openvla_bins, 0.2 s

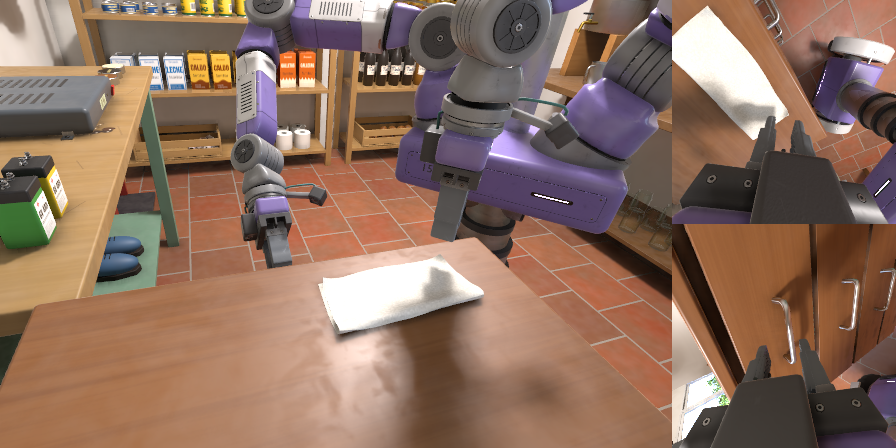R -82 87 594, 24 90 -37, -24 42 87, 40. L 138 -1 483, -6 84 54, 42 -47 78, 23. Camera 1137, 6 -84 -54

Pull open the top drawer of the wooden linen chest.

129 144 127 121 135 127 109 128 128 128 128 128 128 63
